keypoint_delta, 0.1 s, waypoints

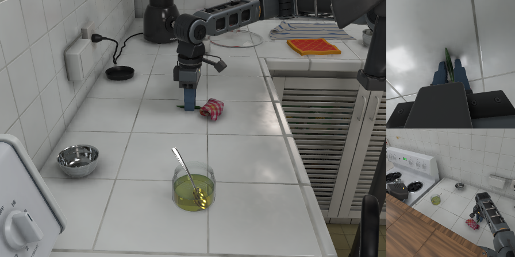R -4 510 1008, 0 100 0, 14 0 99, 17. Camera 1432, 0 51 86, 100 -1 0

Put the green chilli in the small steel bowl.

R501504501501500509497501488
